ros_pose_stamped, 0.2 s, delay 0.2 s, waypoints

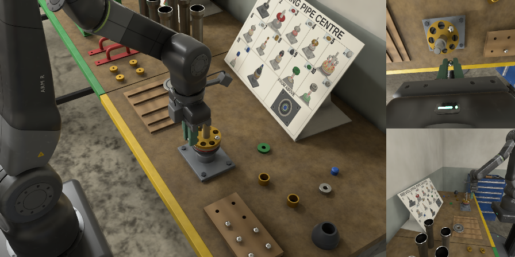R 432 16 115, 0 0 -100, 1 -100 0, 12. Base. Camera 114 -599 809, 34 64 -69, 87 -48 -2
pose: {position: {x: 0.4319, y: 0.0158, z: 0.1151}, orientation: {x: 1.000, y: 0.005, z: 0.000, w: 0.001}}
gripper: {position: 0.0124}
base: {forward: 0.0000, left: 0.0000, turn_left: 0.000}

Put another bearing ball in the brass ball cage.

pose: {position: {x: 0.4531, y: 0.0290, z: 0.1038}, orientation: {x: 1.000, y: 0.004, z: -0.001, w: -0.003}}
gripper: {position: 0.0074}
base: {forward: -0.0001, left: 0.0001, turn_left: 0.000}
